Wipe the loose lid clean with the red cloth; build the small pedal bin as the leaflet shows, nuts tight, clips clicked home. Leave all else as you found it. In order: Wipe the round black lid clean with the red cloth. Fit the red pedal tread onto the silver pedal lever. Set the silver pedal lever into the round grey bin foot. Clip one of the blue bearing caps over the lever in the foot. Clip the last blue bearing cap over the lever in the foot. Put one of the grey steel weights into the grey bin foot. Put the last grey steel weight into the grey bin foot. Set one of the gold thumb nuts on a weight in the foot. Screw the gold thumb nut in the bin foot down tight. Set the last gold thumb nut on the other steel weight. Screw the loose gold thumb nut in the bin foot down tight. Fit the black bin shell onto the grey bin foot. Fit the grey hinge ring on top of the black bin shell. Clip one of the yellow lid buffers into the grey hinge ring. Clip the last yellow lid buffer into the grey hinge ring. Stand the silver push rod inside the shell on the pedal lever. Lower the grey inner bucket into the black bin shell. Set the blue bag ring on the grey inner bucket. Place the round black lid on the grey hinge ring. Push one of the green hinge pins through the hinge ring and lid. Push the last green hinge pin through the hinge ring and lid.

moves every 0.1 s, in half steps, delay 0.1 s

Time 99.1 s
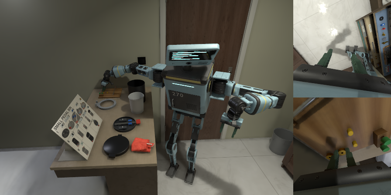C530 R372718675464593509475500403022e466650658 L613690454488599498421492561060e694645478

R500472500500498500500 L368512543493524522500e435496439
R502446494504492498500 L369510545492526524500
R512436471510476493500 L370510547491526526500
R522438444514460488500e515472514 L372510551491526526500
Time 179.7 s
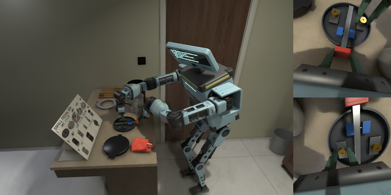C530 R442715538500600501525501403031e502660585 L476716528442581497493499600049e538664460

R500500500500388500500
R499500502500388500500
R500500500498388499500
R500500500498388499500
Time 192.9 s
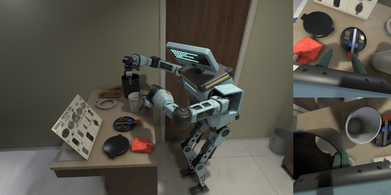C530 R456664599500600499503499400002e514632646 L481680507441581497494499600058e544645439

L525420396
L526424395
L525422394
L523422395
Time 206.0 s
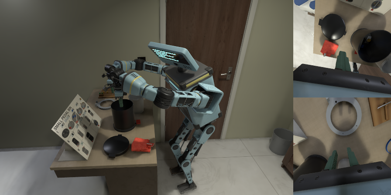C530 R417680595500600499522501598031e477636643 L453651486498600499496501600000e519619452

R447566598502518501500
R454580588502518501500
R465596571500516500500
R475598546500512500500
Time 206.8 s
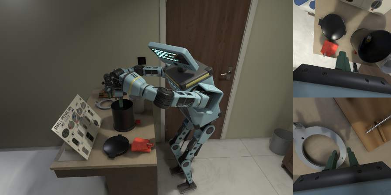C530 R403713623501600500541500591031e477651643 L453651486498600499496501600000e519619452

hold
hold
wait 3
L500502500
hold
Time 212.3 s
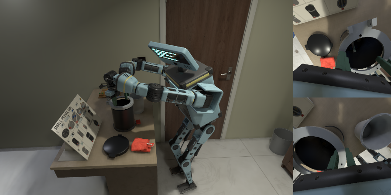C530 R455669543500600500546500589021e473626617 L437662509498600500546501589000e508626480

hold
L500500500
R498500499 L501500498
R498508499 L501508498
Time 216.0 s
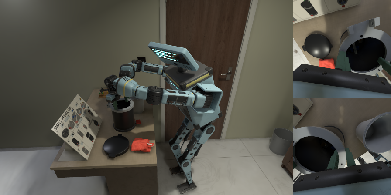C530 R455674543499600499545501589021e473629618 L438669508499600500546501589000e507629477

hold
hold
R498502499501500498510
hold
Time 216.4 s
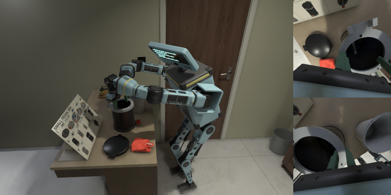C530 R455674543499600499545501589021e473629618 L438668508498600500546501589000e507628478

hold
hold
R502494501
R500470503500502500500
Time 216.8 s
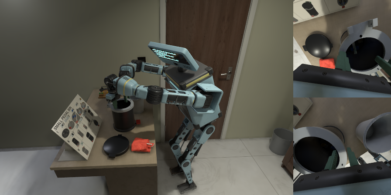C530 R455674543500600500545500589031e472629617 L437668508499600500546501589000e507628478

R496446505499506502500
R486444525500520503500
R472458551502536504500
R453482582501552506500e513486562
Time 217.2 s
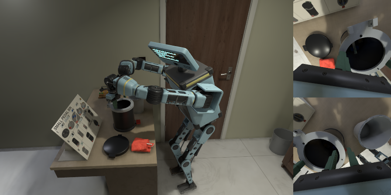C530 R453664546498600500555501584031e474625619 L438668508498600500546501589000e507628478

R439504605498562509500e516496579
R435518611498568509500
R436526612498570509500
R436528609497570510500
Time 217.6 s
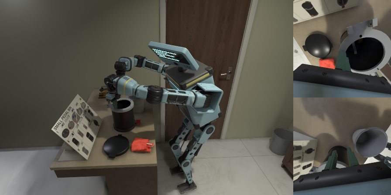C530 R440665569493600501587506549031e477624634 L437668508499600500546501589000e507628478

R434530608496572512500
R434532608493574512500
R434534608493576512500e522518551
R434532608490576513500e522518547
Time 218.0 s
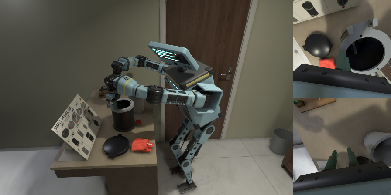C530 R426672593485599503599515496031e481629649 L437668508498600500546501589000e507628478

R434528608489576514500e520518540
R434528608488576513500e519520534
R434530608488574513500e514522525
R434532608486574515500e508520519
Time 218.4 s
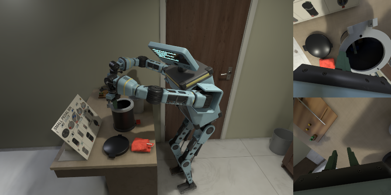C530 R411678616478598505578520441031e486633657 L438668508499600500546501589000e507628478

R434530608484574515500e506516512
R435530607484570515500
R435532607484568515500
R437546605482566514500
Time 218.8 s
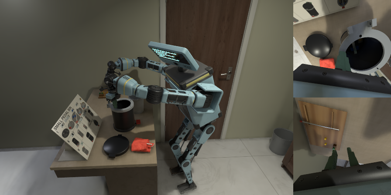C530 R397685640471596507533517407031e487637660 L438668508498600500546501589000e507628478

R439552599481564516500
R452572581482560514500
R463588560483552512500
R479586532488532509500
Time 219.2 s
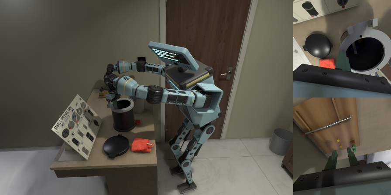C530 R386698660466594508486504401031e483644655 L437668508499600499546501589000e507628478

R491572508495514504500
R497542498499504502500
hold
hold
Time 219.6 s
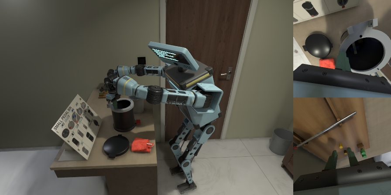C530 R384711663464593509475499403031e480652650 L437668508499600500546501589000e507628478

hold
R502522501500500500488
R503540502503500500500
R502532501
hold
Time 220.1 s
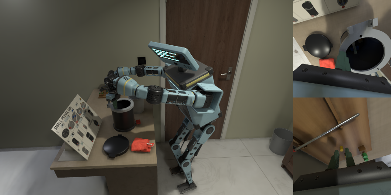C530 R384715663464593509475500403019e480654649 L438668508499600500546501589000e507628478

hold
hold
hold
hold
R500500500500500500480 L500474500
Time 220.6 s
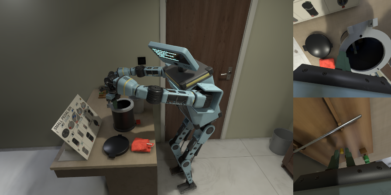C530 R384716663464593510475500403019e480655649 L437668508499600500546501589000e507628478

L504446495
L517440470
L531454438
L545470406e531484391
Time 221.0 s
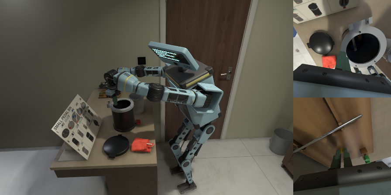C530 R384717664464593510475500403010e480655649 L441657502498600499546501589000e510623472

R500494497 L557486390e547488373
R500468500 L563498385
R502438497500496500500 L563506385
R514414478501488496500 L565514383
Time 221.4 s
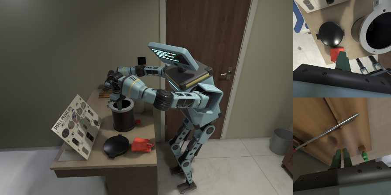C530 R384712663464593510475501403009e480654650 L452656481498600499546501589000e518622451

R526404455500480493500 L563520385
R540410430502474491500e526448539 L565524386e577520417
R551428411502472491500 L564528388e580518423
R558444399502470491500 L564528388e581524431
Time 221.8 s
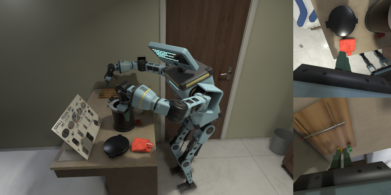C530 R391692652467594506491503400009e485643658 L467661456498600500546501589000e533626430

R560454393502468491500 L560526390501500498500e575524443
R561460388500466493500 L549518407e564520458
R561466388499466492500 L537514430e549514472
R563468389499466492500 L520506463
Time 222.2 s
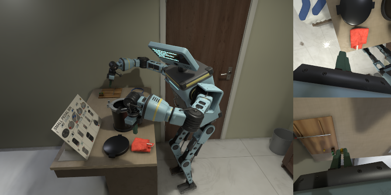C530 R404682629471596500515504401009e489638663 L479666434499600500546500589000e550631417

R562466387500466493500
R562466387499466494500
R562468387498464493500e485478474
R561466388499464494500
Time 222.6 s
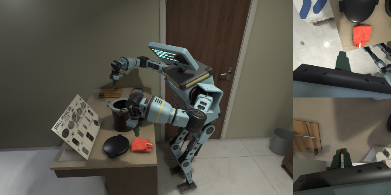C530 R418675605476597493540503408009e488635661 L480666431499600500546500589000e553632415

R563464389498466496500
R563466389498468496500
R561462391497470498500
R561460391497470498500e480470447
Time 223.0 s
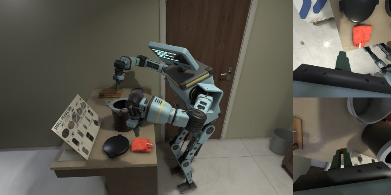C530 R432667580482597487562501421009e483630653 L480666431499600500546500589000e553632415

R561458395497472498500
R549464414497478498500
R537472438498484499500
R520484467498492499500
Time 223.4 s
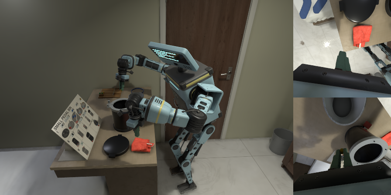C530 R443659560486597482575499434009e479624641 L480666431499600500546500589000e553632415

hold
hold
hold
hold
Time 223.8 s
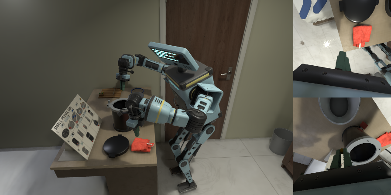C530 R445658557486597481577498436009e478623638 L480666431499600500546500589000e553632415

hold
B500502497
B500505487
B501511472
B502516458
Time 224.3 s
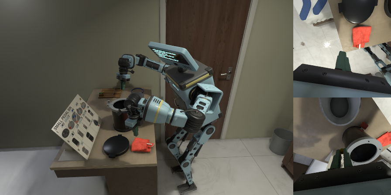C530 R445658560486597482575498434009e480623639 L477666433499600500548500588000e551632415

B502521446
B503525437
B504527431
R500500497 B504528428
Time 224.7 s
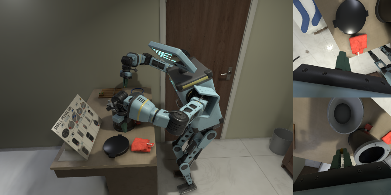C530 R450658573483597484563498422009e495623645 L459666443499600500562500578000e531632413

B504528428
B504527431
B503524437
B502520446
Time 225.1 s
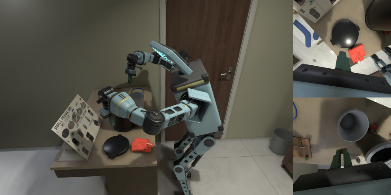C530 R458658589480597488544498410009e518623649 L439666459499600500578500563000e503632415

B502516457
B501511470
B501506485
hold
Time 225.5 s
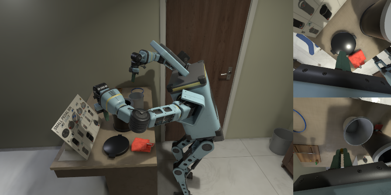C530 R464658597479597491534498406009e533623650 L430666470499600501584500554000e486632420

hold
hold
hold
hold
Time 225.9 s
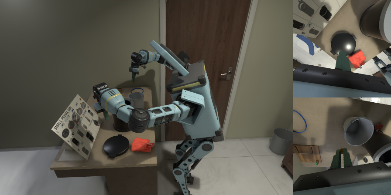C530 R464658597479597491534498406009e533623650 L430666471499600500584500554000e485632420

R499498462500492500500 L496480525500504500500
R499496422499484502500 L495456554500510500500
R497490390496476502500 L492432571500518500500e476452562
R499486374496468502500e473498470 L489418579500524500500e483428577
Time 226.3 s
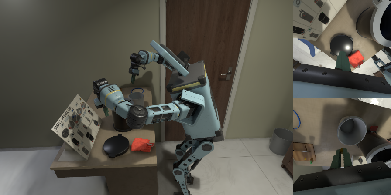C530 R464657586479597489541498409009e530622646 L429660478499600501587500549000e482630425

R501482366496464505500e451484431 L487414588499526502500e486422592
R500482363496462505500e449486422 L487424595499528502500e489432602
R497484363494462505500e451492418 L488446606499530502500e491448608
R497492363492462507500e455498416 L492476614500530500500
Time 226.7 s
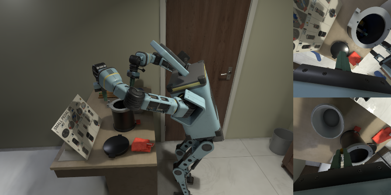C530 R464653556481596480564497424009e519619631 L427642497499600500595501530000e479614444

R499500364494462508500 L501510613500526500500
R499508367494464508500 L504542598500522503500
R499526377494468508500 L505576571500520503500
R501542396494474508500 L504598545500516500500
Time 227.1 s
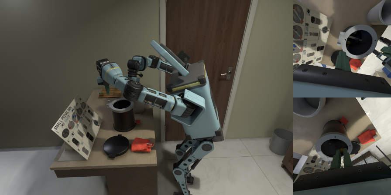C530 R463654527483594471583498444009e509620612 L427647520498600499599502512000e476613464

R499552437495482506500 L500592523e488538493
R500548477 L500570507e492524487
R501530498499498502500 L502536501
L502510501
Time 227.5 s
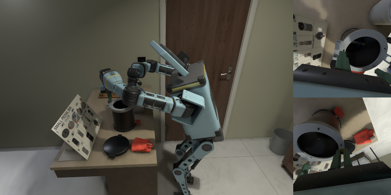C530 R463664516483593467589500454009e505626603 L427665524499600499600501506000e473621465

hold
hold
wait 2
R499500502
R499500502
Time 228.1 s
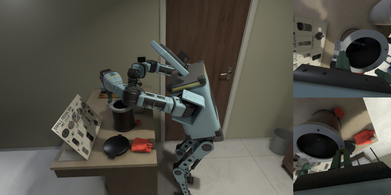C530 R463665516483593467589500454009e505627603 L427665525499600499600501506000e473621464

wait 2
R500508500500498500500 L500506497
R502516501 L500510497
R502514501 L501514498502500501500
R500508500 L501512498
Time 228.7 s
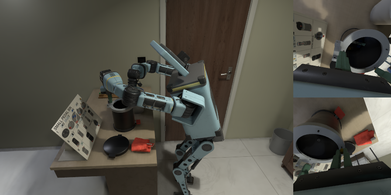C530 R463666516483593467589500455009e505628604 L427666524499600499600501507000e473622464

R499504502 L501510498
L501510498501498498500
hold
R498500499 L500502500500500500500
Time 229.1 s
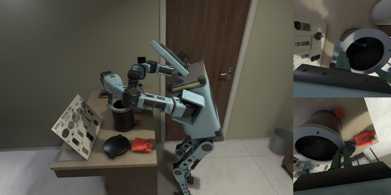C530 R463668516483593467589500455009e505628604 L427668524499600500600501507000e473623462

R500500497
R501502498
R503506500
R500510500
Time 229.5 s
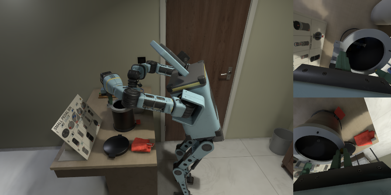C530 R463668516483593467589500455009e505628604 L427669524499600500600501507000e473623462

R499508502
hold
hold
hold
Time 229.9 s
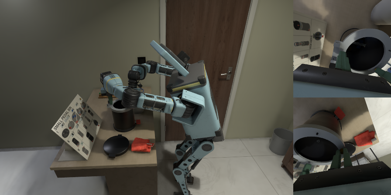C530 R463669516483593466589500455009e505629604 L427669524499600500600501507000e473623462

R500508500 L500512500
R500512500 L500520500
R500518500 L498520499
R500524500 L498514499
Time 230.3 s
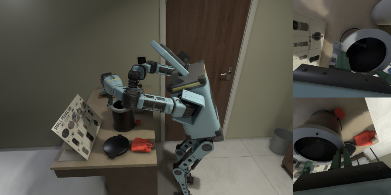C530 R463669516482592466589501455009e505629604 L428671524498600501600502507000e472624462

R500530500 L498518499
R498534499 L497524500
R497534500
R499532502
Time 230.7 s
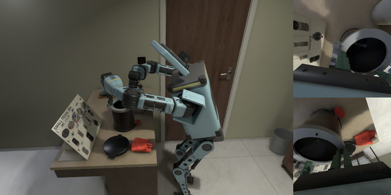C530 R464669516481592465589501455010e505629605 L428671524498600501600502507000e472625461

R499524502 L497516500
R499514502 L498508499
R497508500 L498496499
R500502500 L498484499
